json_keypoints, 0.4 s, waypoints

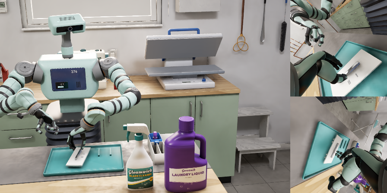R 531 -66 139, 76 15 -63, -43 84 -32, 37, tips 12 5 95, 13 73 96, 5 36 62. L 531 59 65, 0 0 -100, 19 98 0, 23, tips 13 -21 105, 18 -57 106, 3 -57 105. Base. Camera 2057 190 750, -95 11 -29, 12 99 -2
{"right": {"points": [440.2, -83.4, 214.8, 543.5, -89.7, 147.7, 518.8, -41.4, 129.5], "thumb": [12.4, 4.9, 95.2], "index": [13.0, 73.3, 95.8], "middle": [5.3, 36.2, 62.4]}, "left": {"points": [531.2, 59.0, 184.5, 535.2, 80.2, 64.5, 527.2, 37.7, 64.5], "thumb": [12.7, -21.2, 104.5], "index": [17.8, -57.1, 105.8], "middle": [3.1, -57.2, 105.1]}, "base": [0.0, 0.0, 0.000]}

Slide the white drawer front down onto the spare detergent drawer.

{"right": {"points": [439.9, -83.0, 214.4, 543.3, -89.4, 147.3, 518.6, -41.1, 129.1], "thumb": [12.6, 5.6, 95.4], "middle": [5.3, 36.2, 62.5]}, "left": {"points": [528.2, 58.4, 153.8, 532.3, 79.7, 33.8, 524.2, 37.0, 33.9], "thumb": [12.7, -21.0, 104.5], "index": [17.8, -57.5, 105.8], "middle": [3.2, -57.3, 105.1]}, "base": [0.0, -0.2, 0.000]}
